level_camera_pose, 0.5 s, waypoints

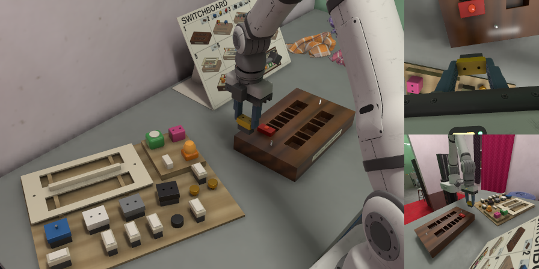R 107 655 885, 0 100 -1, 71 -1 -71, 44. Base. Camera 788, -1 62 78, 100 1 0
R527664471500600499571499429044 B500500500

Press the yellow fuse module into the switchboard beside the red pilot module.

R545668488501600500575499434032
